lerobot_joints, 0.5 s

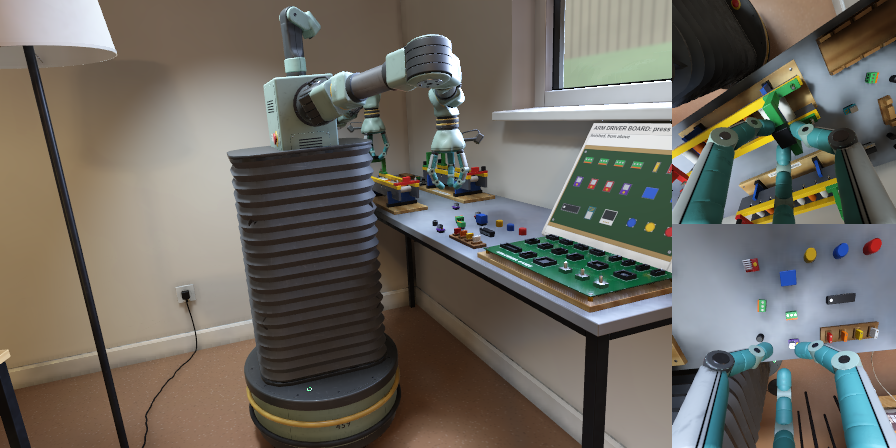R joints 115 66 -124 130 -116 89 -19, 361 -319 860, 0 0 -100, -59 -81 0, 30, tips 0 -23 147, 20 11 147, -20 12 146. L joints 71 56 -61 137 -137 134 118, 346 246 895, 0 -2 -100, 0 100 -2, 21, tips 0 16 146, 18 -10 146, -17 -10 146. Torso joints 286. Base. Camera -253 -1479 1093, 23 94 -24, 96 -26 -10
{"right_j1.pos": 115.4, "right_j2.pos": 66.0, "right_j3.pos": -124.5, "right_j4.pos": 130.5, "right_j5.pos": -115.8, "right_j6.pos": 89.3, "right_j7.pos": -19.0, "right_grip.pos": 21, "right_thumb_x.pos": 0.0, "right_thumb_y.pos": -23.0, "right_thumb_z.pos": 146.9, "right_index_x.pos": 19.8, "right_index_y.pos": 11.2, "right_index_z.pos": 146.7, "right_middle_x.pos": -19.7, "right_middle_y.pos": 11.5, "right_middle_z.pos": 146.3, "left_j1.pos": 70.9, "left_j2.pos": 55.9, "left_j3.pos": -60.5, "left_j4.pos": 136.5, "left_j5.pos": -137.5, "left_j6.pos": 134.5, "left_j7.pos": 118.3, "left_grip.pos": 15, "left_thumb_x.pos": 0.0, "left_thumb_y.pos": 16.2, "left_thumb_z.pos": 145.7, "left_index_x.pos": 17.6, "left_index_y.pos": -10.0, "left_index_z.pos": 145.7, "left_middle_x.pos": -16.8, "left_middle_y.pos": -10.1, "left_middle_z.pos": 145.8, "t1.pos": 285.8, "forward.pos": 0.0, "left.pos": 0.0, "turn_left.pos": 0.0}

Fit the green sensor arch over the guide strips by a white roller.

{"right_j1.pos": 115.4, "right_j2.pos": 66.0, "right_j3.pos": -124.5, "right_j4.pos": 130.5, "right_j5.pos": -115.8, "right_j6.pos": 89.3, "right_j7.pos": -19.0, "right_grip.pos": 21, "right_thumb_x.pos": 0.0, "right_thumb_y.pos": -22.9, "right_thumb_z.pos": 146.9, "right_index_x.pos": 19.7, "right_index_y.pos": 11.1, "right_index_z.pos": 146.2, "right_middle_x.pos": -19.7, "right_middle_y.pos": 11.4, "right_middle_z.pos": 146.3, "left_j1.pos": 70.7, "left_j2.pos": 55.8, "left_j3.pos": -60.6, "left_j4.pos": 136.6, "left_j5.pos": -137.6, "left_j6.pos": 134.4, "left_j7.pos": 118.4, "left_grip.pos": 23, "left_thumb_x.pos": 0.0, "left_thumb_y.pos": 23.4, "left_thumb_z.pos": 146.1, "left_index_x.pos": 23.1, "left_index_y.pos": -13.0, "left_index_z.pos": 145.9, "left_middle_x.pos": -22.3, "left_middle_y.pos": -13.1, "left_middle_z.pos": 146.0, "t1.pos": 285.8, "forward.pos": -0.1, "left.pos": -0.1, "turn_left.pos": 0.0}
